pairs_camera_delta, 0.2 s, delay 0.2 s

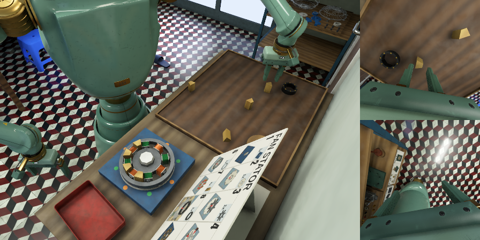R -477 192 892, -2 66 75, -100 -2 -1, 108. L 351 -164 933, -3 65 76, -100 -8 4, 34. Base. Camera 1491, 1 -66 -75

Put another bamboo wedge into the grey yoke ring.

R: position x=+0 y=+0 z=+0 | L: position x=+1 y=+7 z=+7 rotation rx=+0.0 ry=+0.3 rz=-0.3 | base forward=+0 left=+0 turn_left=+0.0
